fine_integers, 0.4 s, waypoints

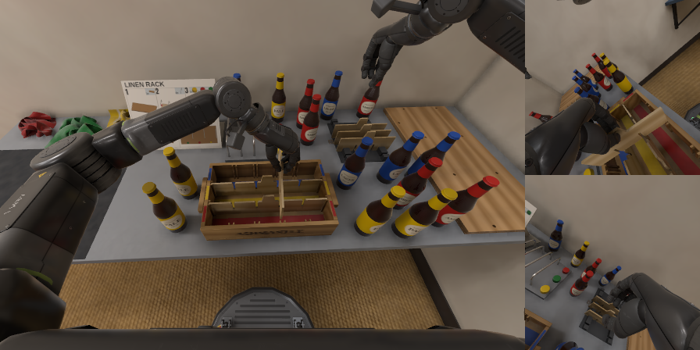R 567 -264 1162, 5 0 -100, 100 5 5, 22, tips 15 28 124, 21 65 126, 4 65 126, -12 66 122, -28 68 109. L 420 -52 996, -3 -5 -100, 6 100 -5, 1, tips 15 -40 124, 21 -56 126, 4 -56 125, -12 -51 122, -27 -53 110. Base. Head 0 52. Camera 77 -2 1414, 61 0 -79, 0 -100 0
56748,-26351,116230,21442,22446,613,2201,1494,2840,12426,2103,6540,12554,411,6543,12556,-1242,6566,12193,-2775,6779,10919,42014,-5182,99606,-932,-31128,794,51,1510,-4020,12447,2130,-5580,12556,388,-5563,12507,-1247,-5062,12186,-2750,-5299,10951,0,0,0,5,8996

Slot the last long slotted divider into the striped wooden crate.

56746,-26344,116234,21434,22440,593,2237,1502,2809,12423,2102,6545,12552,414,6588,12564,-1240,6567,12189,-2769,6791,10920,41939,-5208,99145,-393,-31214,772,0,1820,-5125,12063,2090,-4851,12267,416,-5143,12317,-1251,-5122,12194,-2742,-5296,10952,0,-4,-2,-15,9002
